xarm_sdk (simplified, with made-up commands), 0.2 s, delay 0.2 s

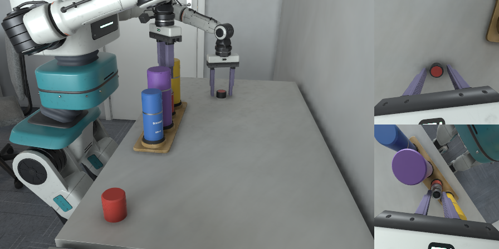R 301 113 172, 0 0 -100, -72 70 0, 34. L 483 378 19, 0 0 -100, -96 -28 0, 68. Base. Camera 552 -970 501, -15 89 -43, 99 16 0
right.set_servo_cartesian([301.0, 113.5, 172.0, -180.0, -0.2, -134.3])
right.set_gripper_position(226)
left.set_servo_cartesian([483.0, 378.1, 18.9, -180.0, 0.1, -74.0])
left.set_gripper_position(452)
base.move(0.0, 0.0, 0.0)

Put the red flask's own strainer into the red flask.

right.set_servo_cartesian([301.0, 114.4, 156.9, -180.0, -0.1, -134.3])
right.set_gripper_position(162)
left.set_servo_cartesian([482.3, 377.7, 18.3, -179.9, 0.0, -74.0])
base.move(-0.1, 0.0, 0.0)
